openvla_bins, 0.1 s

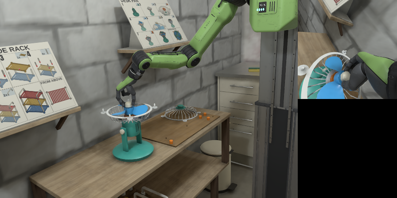R -97 19 1259, 19 89 42, -95 6 31, 29, tips 14 24 125, 24 68 126, 6 69 126, -10 40 66. Base. Camera 613, -7 -96 -27

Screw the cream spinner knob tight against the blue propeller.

128 128 129 119 162 144 31 129 132 127 128 126 127 128 126 127 128 128 128 128 128 128
